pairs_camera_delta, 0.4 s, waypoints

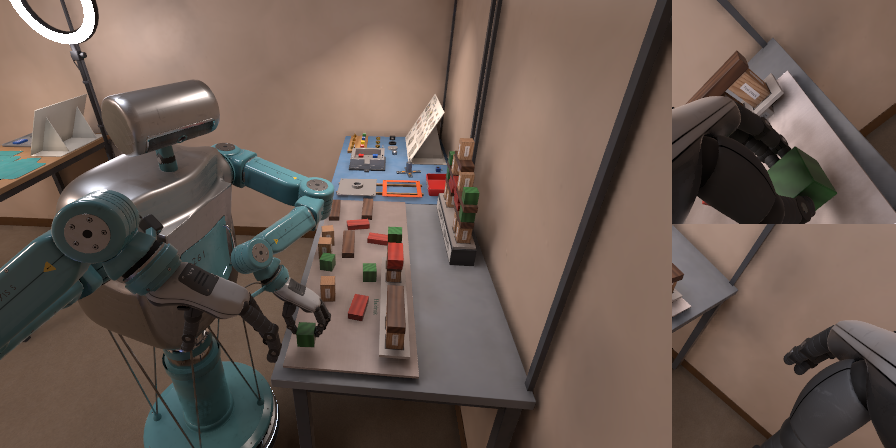R -142 162 512, 3 86 51, 100 1 -8, 96, tips 15 -12 123, 21 106 124, 4 106 125. L -70 245 886, 3 86 51, -100 -2 8, 35, tips 15 -23 124, 21 -73 125, 5 -73 125. Base. Camera 729, -3 -86 -51

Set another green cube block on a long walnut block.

R: position x=+0 y=+0 z=+0 | L: position x=+119 y=-65 z=-48 rotation rx=+0.1 ry=+1.0 rz=+0.7 grip=-15 thumb thumb_x=+1 thumb_y=-15 thumb_z=-3 index index_x=+0 index_y=+10 index_z=-2 middle middle_x=+0 middle_y=+6 middle_z=-1 | base forward=+0 left=+0 turn_left=+0.0
